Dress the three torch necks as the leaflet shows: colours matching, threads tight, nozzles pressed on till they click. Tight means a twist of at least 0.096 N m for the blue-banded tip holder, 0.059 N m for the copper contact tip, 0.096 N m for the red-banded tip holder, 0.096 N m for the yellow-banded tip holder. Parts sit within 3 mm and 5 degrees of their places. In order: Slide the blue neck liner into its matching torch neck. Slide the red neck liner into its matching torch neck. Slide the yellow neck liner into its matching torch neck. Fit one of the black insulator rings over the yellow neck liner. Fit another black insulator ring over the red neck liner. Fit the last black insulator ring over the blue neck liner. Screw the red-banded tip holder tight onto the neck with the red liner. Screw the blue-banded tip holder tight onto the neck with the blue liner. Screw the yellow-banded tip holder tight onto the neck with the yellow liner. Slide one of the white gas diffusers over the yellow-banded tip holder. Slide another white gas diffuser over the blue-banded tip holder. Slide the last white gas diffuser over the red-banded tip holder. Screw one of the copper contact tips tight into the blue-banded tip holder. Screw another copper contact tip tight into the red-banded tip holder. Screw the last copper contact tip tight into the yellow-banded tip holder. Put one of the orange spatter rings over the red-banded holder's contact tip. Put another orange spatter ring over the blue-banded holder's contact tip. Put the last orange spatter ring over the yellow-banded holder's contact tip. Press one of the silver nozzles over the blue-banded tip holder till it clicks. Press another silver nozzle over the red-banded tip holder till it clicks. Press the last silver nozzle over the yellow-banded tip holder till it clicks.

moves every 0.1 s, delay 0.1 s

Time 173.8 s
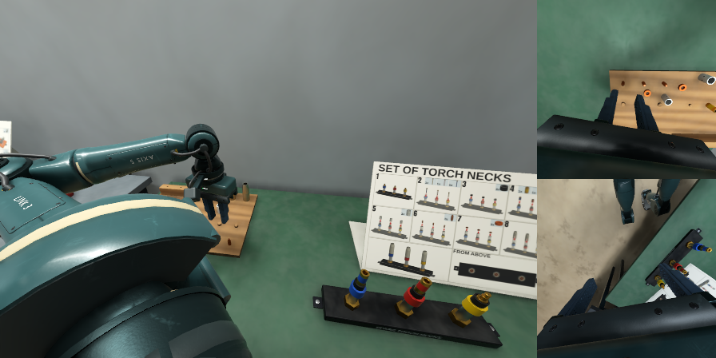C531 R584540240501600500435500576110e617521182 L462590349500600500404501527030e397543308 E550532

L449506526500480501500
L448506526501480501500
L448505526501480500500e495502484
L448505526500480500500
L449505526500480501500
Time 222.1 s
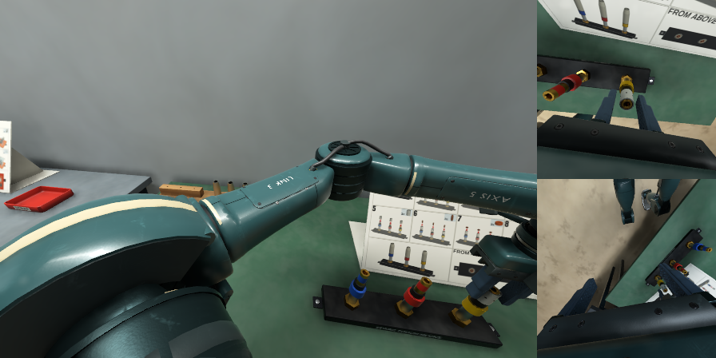C531 R584540240501600500435500576110e617520182 L604593298500600500597500476035e533540324 E550532

L498475501
L490465504
L479464508
L465477515
L454494519
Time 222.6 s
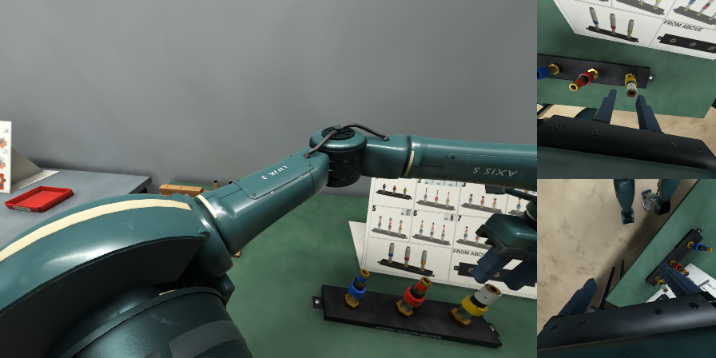C531 R584540240501600500435500576110e617520182 L599580300500600500597500476035e529533327 E550532

L448505521
L447508521499500501500
L447509521
L448509521
L447509521e449503524
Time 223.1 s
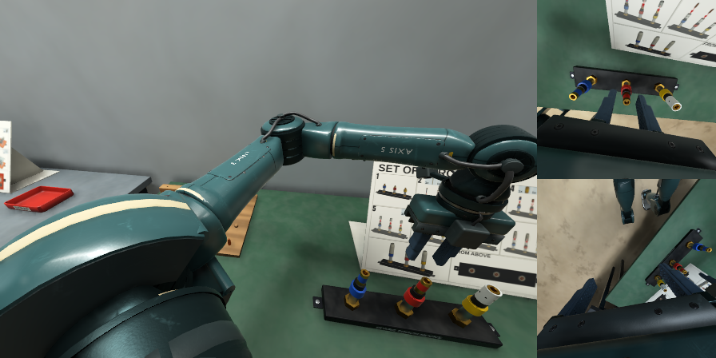C531 R584540240501600500435500576110e617520182 L574580310501600500597499476035e507534345 E550532

L447508521
L448508521
L448509520499500501500
L448509520
L448508521
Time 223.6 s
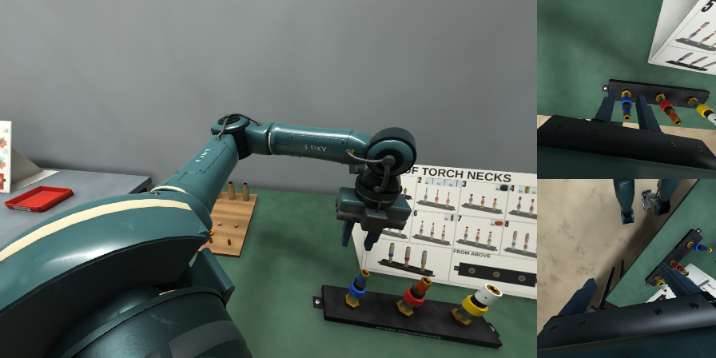C531 R584540240501600500435500576110e617520182 L547584322501600500597499476035e479537355 E550532

L448508521
L448508521
L448508521
L449508521
L450508521
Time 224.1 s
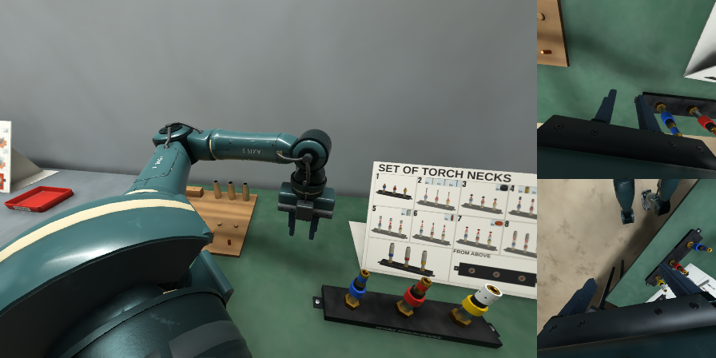C531 R584540240501600500435500576110e617520182 L520588333501600500597499476035e447542353 E550532

L450508521
L450507521
L449507521
L449508521
Re500500501 L449508521e462505459
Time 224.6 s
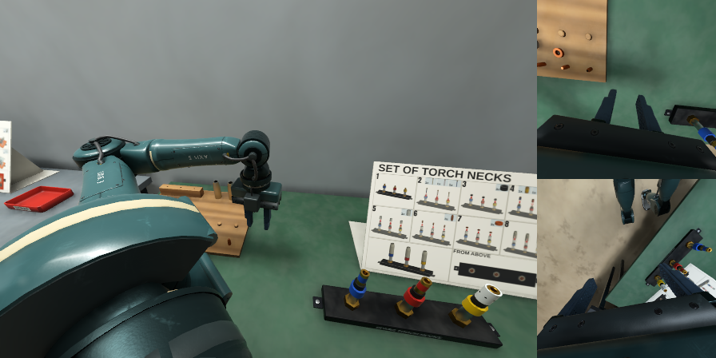C531 R584540240501600500435500576110e617520182 L493592344501600500597500476035e418544336 E550532

L450508521e469505461
L450507522e474506462
L449508522
L449508522
L448509522
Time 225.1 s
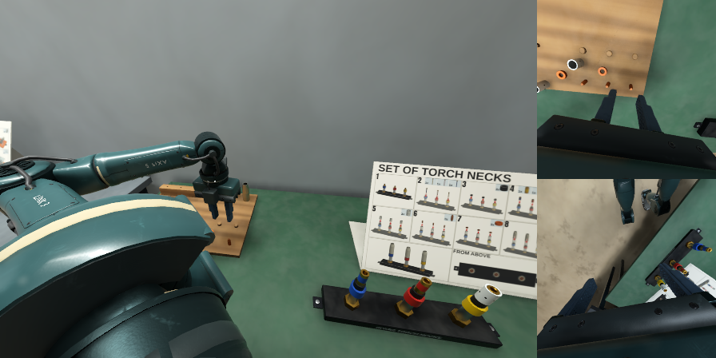C531 R584540240501600500435500576110e617521182 L466596355500600500597500476035e401547316 E550532

L451509521e491501478
L458513518e493504482
L467517514
L482517508
L494515503
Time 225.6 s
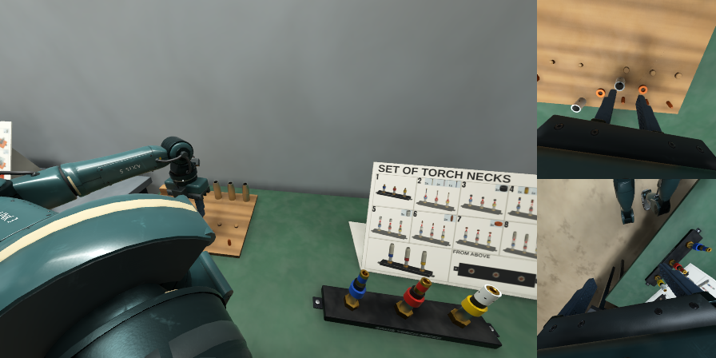C531 R584541240501600500435500576110e617521182 L442603364500600500597500476035e396547304 E550532

L500508501
hold
hold
hold
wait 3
L500507499
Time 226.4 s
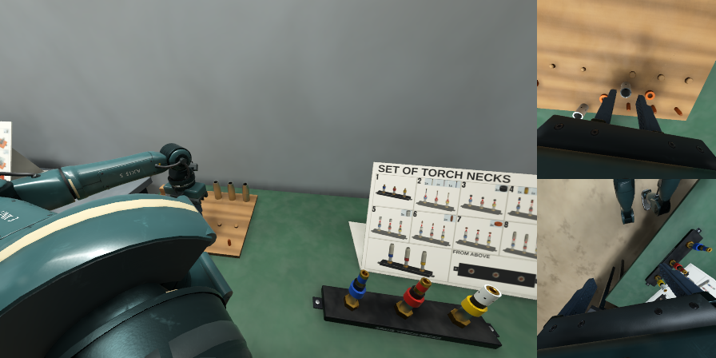C531 R584541240501600500435500576110e617521182 L440607365500600500597500476035e396547304 E550532

L499513499
L499516499
L499516500
L500514500
L500511499
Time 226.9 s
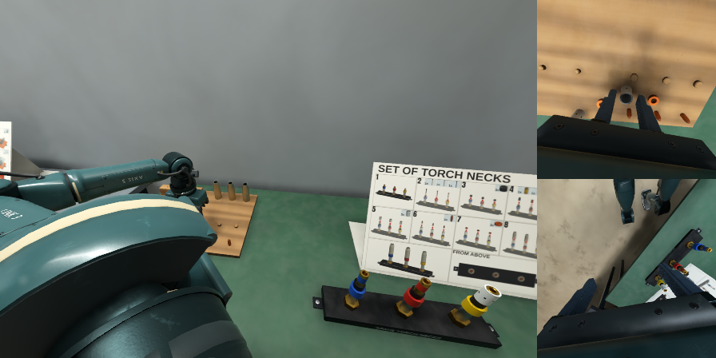C531 R584541240501600500435500576110e617521182 L440614365500600500597500476035e396547305 E550532

L500508499
L500505500e500504500
hold
hold
hold
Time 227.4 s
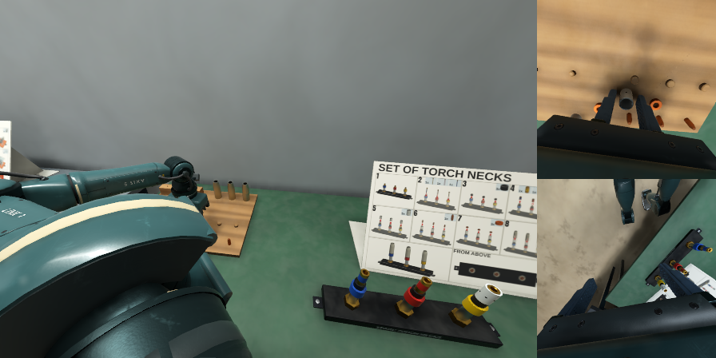C531 R584540240501600500435500576110e617520182 L440616365500600500597500476035e396547305 E550532

L500500500500500500474
hold
hold
hold
L500499500
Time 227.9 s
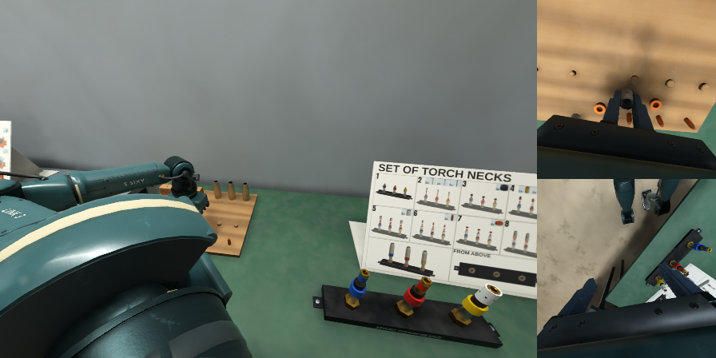C531 R584540240501600500435500576110e617520182 L440616365500600500597500476020e396547305 E550532

L500493500
L500486500
L500479500
L500477500
L500481500
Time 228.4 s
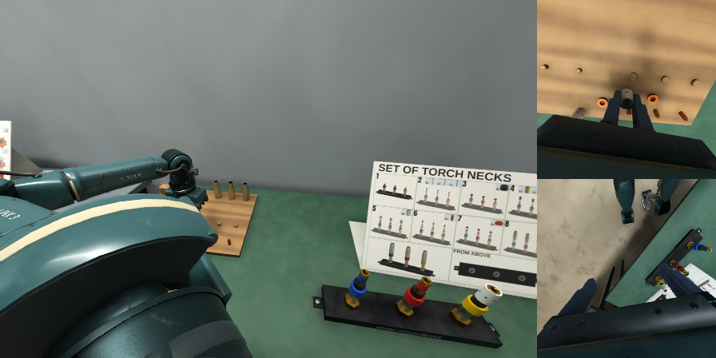C531 R584540240501600500435500576110e617520182 L440609365500600501597500476020e396546304 E550532

L500488500
L500494500
hold
hold
hold
L509497495e502504503
